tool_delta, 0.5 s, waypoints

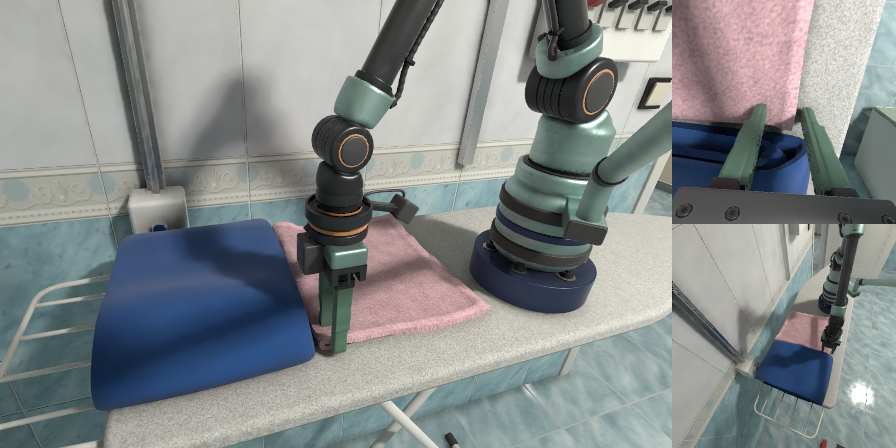R 13 342 365, 1 100 0, 33 0 -94, 36. Camera 1244, 2 47 88, 100 -5 0

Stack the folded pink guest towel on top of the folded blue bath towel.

R500500504500500500500
